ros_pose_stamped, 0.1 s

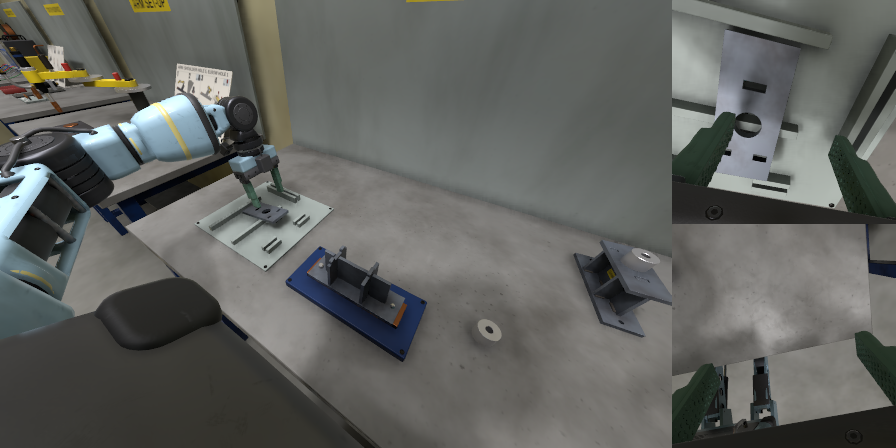R 383 -295 285, 0 0 -100, 0 -100 0, 110. L 522 491 58, 1 -18 -98, 100 1 1, 77. Base. Head 34 42. Camera 201 47 415, 61 42 -67, 56 -83 0
right_pose: {position: {x: 0.3831, y: -0.2954, z: 0.2848}, orientation: {x: 1.000, y: 0.000, z: 0.000, w: 0.000}}
right_gripper: {position: 0.1100}
left_pose: {position: {x: 0.5223, y: 0.4908, z: 0.0582}, orientation: {x: 0.701, y: 0.707, z: -0.062, w: 0.069}}
left_gripper: {position: 0.0767}
base: {forward: 0.0000, left: 0.0000, turn_left: 0.000}
head: {pan: 0.594, tilt: 0.735}

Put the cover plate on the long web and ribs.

right_pose: {position: {x: 0.3829, y: -0.2954, z: 0.2849}, orientation: {x: 1.000, y: 0.000, z: 0.001, w: 0.000}}
left_pose: {position: {x: 0.5038, y: 0.4905, z: 0.0592}, orientation: {x: 0.704, y: 0.704, z: -0.066, w: 0.064}}
base: {forward: -0.0001, left: 0.0002, turn_left: 0.000}
